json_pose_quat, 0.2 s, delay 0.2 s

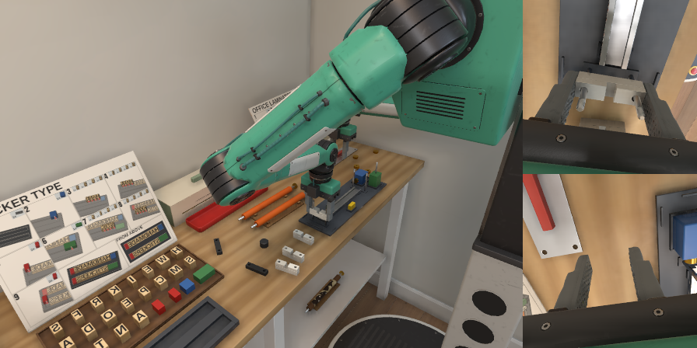R 478 -270 93, 0 -1 -100, -100 1 0, 39. L 354 42 51, -1 0 -100, -100 0 1, 64. Base. Camera -131 801 694, 60 -63 -49, -74 -67 -5
{"right": {"position": [0.478, -0.270, 0.093], "rotation": [0.003, 0.705, -0.709, 0.001], "gripper": 0.039}, "left": {"position": [0.354, 0.042, 0.051], "rotation": [0.002, 0.706, -0.709, -0.002], "gripper": 0.064}, "base": [0.000, 0.000, 0.000]}

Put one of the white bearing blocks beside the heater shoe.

{"right": {"rotation": [0.004, 0.705, -0.709, 0.002]}, "left": {"position": [0.353, 0.045, 0.029], "rotation": [-0.001, 0.706, -0.709, -0.004], "gripper": 0.052}}
